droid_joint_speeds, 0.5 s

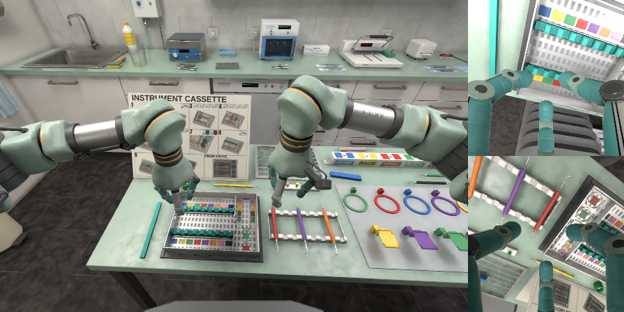R joints 90 32 -81 110 -129 122 128, 455 -123 161, 0 0 -100, 4 100 0, 55, tips 0 -40 147, 29 17 147, -29 17 147. L joints 88 35 -87 109 -128 113 -9, 464 141 114, -1 0 -100, 70 -72 -1, 36, tips 0 26 147, 23 -13 147, -23 -13 146. Torso joints 410. Base. Head 0 40. Camera 112 0 571, 76 0 -65, 0 -100 0

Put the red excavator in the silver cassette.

[-0.22, -0.03, -0.07, -0.03, -0.15, -0.17, 0.07, 0.77, 0.000, 0.020, -0.005, -0.017, -0.009, -0.007, 0.017, -0.009, -0.007, 0.14, 0.08, -0.12, -0.10, 0.13, -0.10, -0.79, 0.75, 0.000, 0.000, 0.000, 0.000, 0.000, 0.000, 0.000, 0.000, 0.000, 0.000, 0.000, 0.000, 0.000, 0.00, 0.00]
